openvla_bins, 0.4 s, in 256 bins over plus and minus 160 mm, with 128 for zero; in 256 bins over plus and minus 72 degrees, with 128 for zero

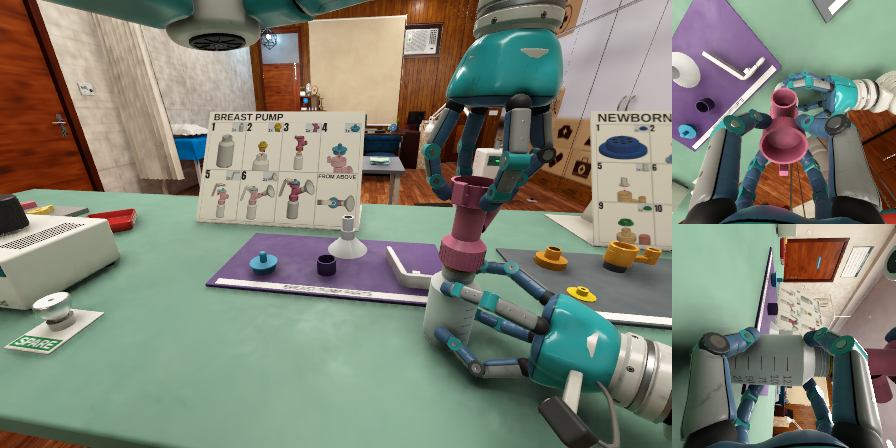R 144 89 306, -70 -23 67, 48 -85 21, 65, tips 0 -43 123, 36 0 123, 0 36 123, -42 0 122. L 140 -35 260, -2 92 39, 100 5 -8, 42, tips 0 26 123, 27 0 123, 0 -29 123, -29 0 123. Base. Head 36 23. Camera 255, 0 -92 -39

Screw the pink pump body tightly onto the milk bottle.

128 128 128 128 128 128 102 128 128 128 128 128 128 128 128 128 128 128 129 128 134 131 128 128 128 55 128 128 128 128 128 128 128 128 127 128 128 127 128 128 128 128 128
